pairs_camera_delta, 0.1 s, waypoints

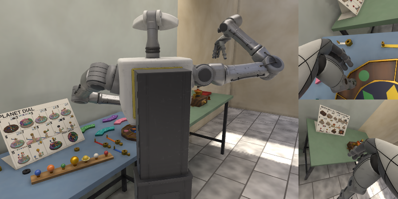R 459 -280 1373, 1 97 26, -20 -25 95, 104, tips 9 -10 133, 25 112 135, 7 113 135, -11 113 131. L -92 138 1570, 7 97 24, 12 23 -97, 30, tips 15 -27 134, 25 -74 136, 7 -74 135, -11 -43 71. Base. Camera 611, -1 -97 -26

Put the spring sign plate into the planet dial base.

R: position x=+0 y=+0 z=+0 rotation rx=+0.1 ry=+0.0 rz=+0.0 | L: position x=+1 y=+4 z=+1 rotation rx=+0.1 ry=-0.6 rz=-0.5 grip=+1 thumb thumb_x=+0 thumb_y=+0 thumb_z=+0 index index_x=+0 index_y=+0 index_z=+0 middle middle_x=+0 middle_y=+0 middle_z=+0 ring ring_x=+0 ring_y=+0 ring_z=+0 | base forward=+0 left=+0 turn_left=+0.0
